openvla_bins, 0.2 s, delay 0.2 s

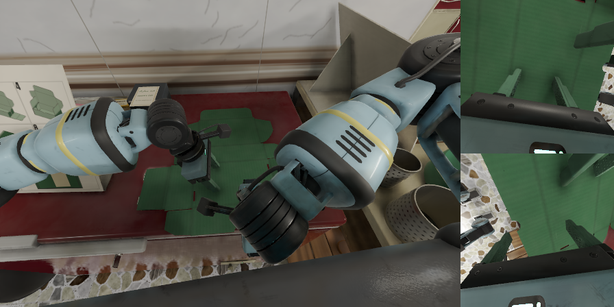R 41 143 408, -2 31 95, -5 -95 30, 110. L -42 61 474, 35 56 75, 6 79 -61, 64. Base. Head -8 52. Camera 429, 0 -62 -79

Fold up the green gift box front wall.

128 128 128 128 128 128 255 128 128 128 128 128 128 151 128 128 128 128 128
